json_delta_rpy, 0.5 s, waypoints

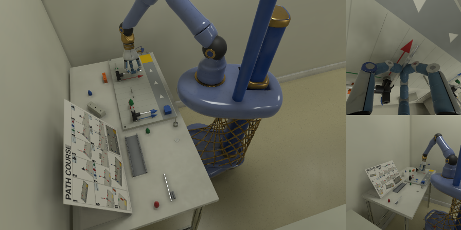R 494 -117 50, -5 26 -96, -35 90 26, 1, tips 0 -12 131, 6 5 132, -4 5 132. Base. Camera 207 883 868, 4 -64 -77, -100 -4 -1

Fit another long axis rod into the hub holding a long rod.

{"arm": {"position": {"x": 2.3, "y": 1.0, "z": -2.1}, "rotation": {"roll": 0.0, "pitch": -0.1, "yaw": 0.1}, "grip": 0.07, "thumb": {"thumb_x": 0.0, "thumb_y": 16.3, "thumb_z": -12.4}, "index": {"index_x": -20.8, "index_y": -13.5, "index_z": -22.5}, "middle": {"middle_x": 19.6, "middle_y": -13.6, "middle_z": -22.6}}, "base": {"forward": -0.1, "left": 0.0, "turn_left": 0.0}}
